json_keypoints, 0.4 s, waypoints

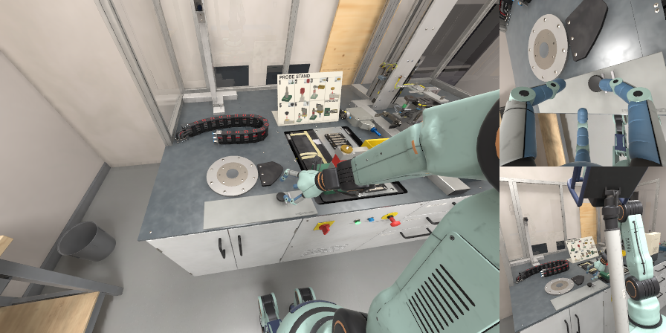R 391 0 976, 47 39 -79, -61 -50 -61, 59, tips 0 -38 147, 32 19 147, -32 18 146. Base. Camera 52 199 1497, 66 -10 -74, -14 -99 0
{"arm": {"points": [334.9, -47.4, 1070.4, 415.3, 19.5, 999.6, 367.4, -20.1, 951.5], "thumb": [0.0, -37.9, 146.8], "index": [32.0, 18.8, 147.0], "middle": [-32.1, 18.4, 146.5]}, "base": [0.0, 0.0, 0.000]}

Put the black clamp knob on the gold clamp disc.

{"arm": {"points": [343.6, -41.3, 1043.0, 423.6, 25.9, 971.9, 374.8, -14.1, 923.6], "thumb": [0.0, -38.2, 146.8], "index": [32.5, 19.2, 147.1], "middle": [-32.9, 18.5, 147.0]}, "base": [0.0, -0.2, 0.000]}
